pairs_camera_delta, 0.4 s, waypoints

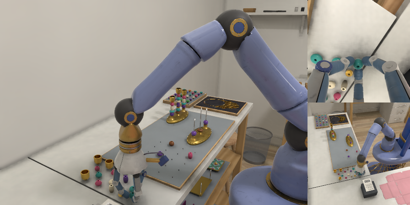R -62 263 711, 0 95 33, -57 27 -77, 17, tips 0 -18 146, 14 8 146, -13 7 147. Base. Camera 1330, 0 -94 -33

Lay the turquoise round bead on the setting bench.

position x=+1 y=+11 z=+4 rotation rx=+0.0 ry=+0.0 rz=+0.2 grip=-14 thumb thumb_x=+0 thumb_y=+5 thumb_z=-2 index index_x=-6 index_y=-4 index_z=-3 middle middle_x=+6 middle_y=-4 middle_z=-3 | base forward=+0 left=+0 turn_left=+0.0
